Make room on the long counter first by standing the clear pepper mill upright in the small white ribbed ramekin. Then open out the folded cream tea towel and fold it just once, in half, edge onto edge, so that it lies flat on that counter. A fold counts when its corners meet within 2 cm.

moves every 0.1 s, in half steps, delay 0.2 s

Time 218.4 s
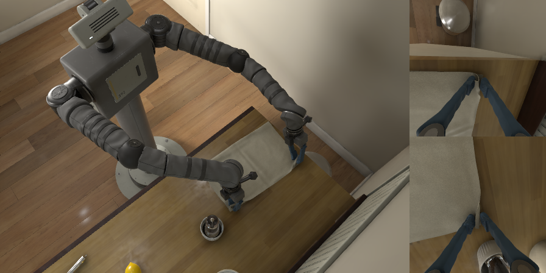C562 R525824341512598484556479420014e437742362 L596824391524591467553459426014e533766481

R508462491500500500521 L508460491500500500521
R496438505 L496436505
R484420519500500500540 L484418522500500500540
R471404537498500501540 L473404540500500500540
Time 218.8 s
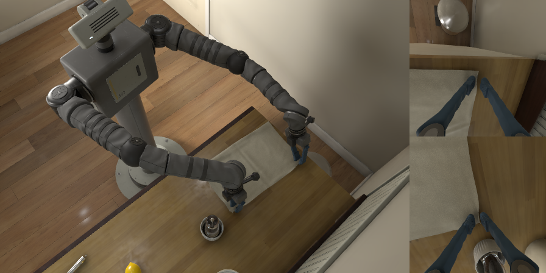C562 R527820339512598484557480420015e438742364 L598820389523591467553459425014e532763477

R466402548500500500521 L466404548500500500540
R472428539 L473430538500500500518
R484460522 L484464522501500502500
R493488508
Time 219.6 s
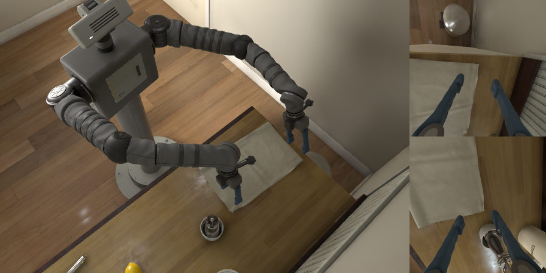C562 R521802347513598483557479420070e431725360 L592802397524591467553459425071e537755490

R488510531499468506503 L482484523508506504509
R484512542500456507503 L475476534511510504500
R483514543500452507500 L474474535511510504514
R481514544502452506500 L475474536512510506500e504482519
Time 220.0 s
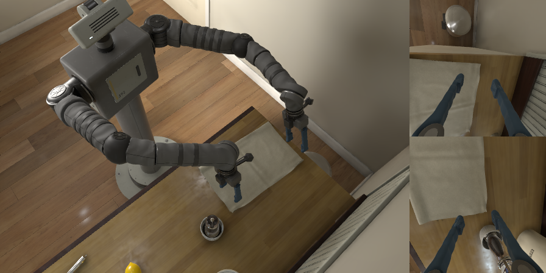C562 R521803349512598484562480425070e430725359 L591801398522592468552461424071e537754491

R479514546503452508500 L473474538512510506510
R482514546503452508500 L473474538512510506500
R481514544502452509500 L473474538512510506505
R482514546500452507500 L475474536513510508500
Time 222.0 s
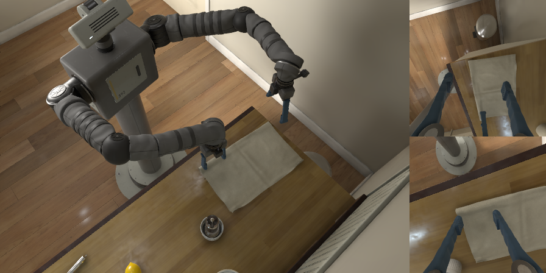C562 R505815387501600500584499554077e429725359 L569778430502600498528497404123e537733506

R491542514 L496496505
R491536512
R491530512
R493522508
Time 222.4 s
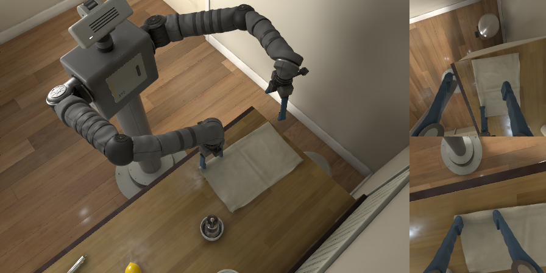C562 R503822391500600500579500561077e431728359 L568777431500600500527500404123e537731507

R496514505
R498508501
hold
R500502500
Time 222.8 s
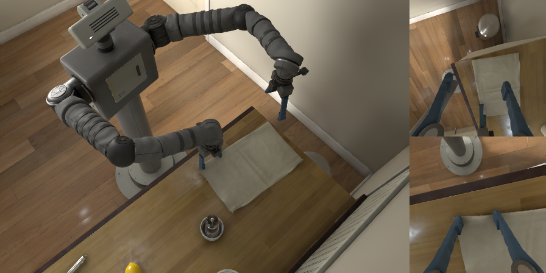C562 R501825392500600500579500561077e431730359 L567777432500600500527500404123e537731507

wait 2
R498476501
R497450502500500500506
R496422505
R491410512500500500520
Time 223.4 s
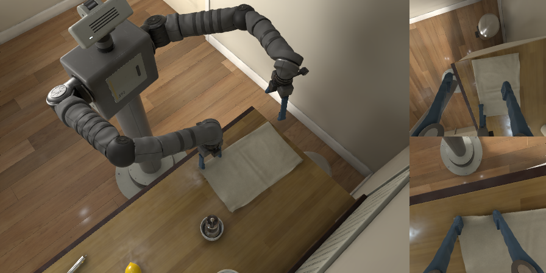C562 R501825392500600500580500561077e431730359 L568777432500600500527500404123e537731507

R486402518
R481398524501500502528
R477392530
R477390532501500502515
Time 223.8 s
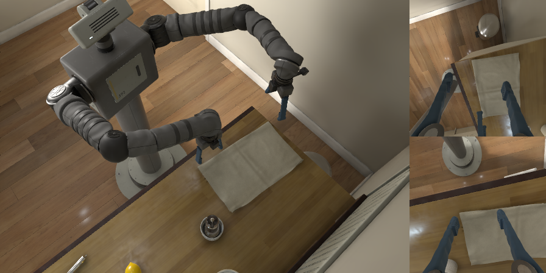C562 R500809394500600500580500561102e428721359 L568777432500600500527500404123e537731507

R475388534
R474394532
R482426523
R491460512
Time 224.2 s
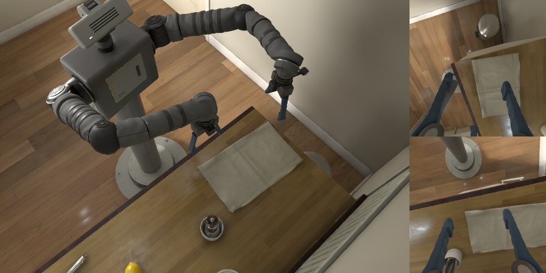C562 R496790400500600500580500561124e424710361 L568777432500600500527500404123e537731507

hold
hold
hold
hold
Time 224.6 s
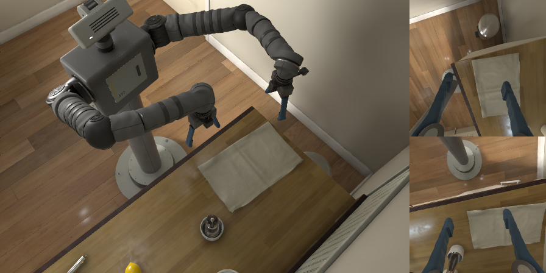C562 R494783402500600500579500561124e421705363 L568777432500600500527500404123e537731507

hold
hold
hold
hold
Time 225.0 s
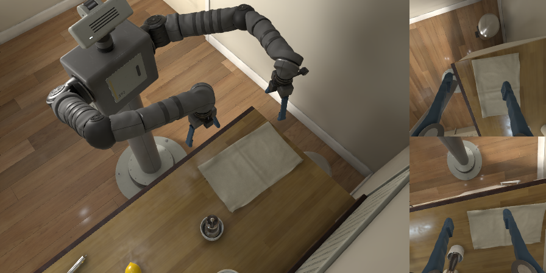C562 R494783402500600500580500561124e421705363 L567777432500600500527500404123e537731507

hold
hold
hold
hold
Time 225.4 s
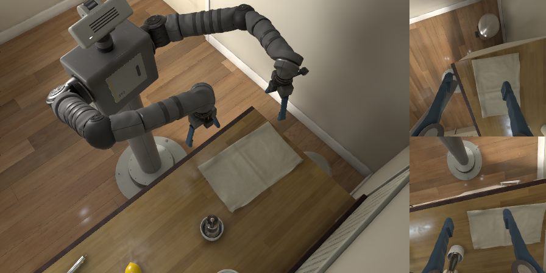C562 R494783402500600500580500561124e421705363 L568777432500600500527500404123e537731507

done
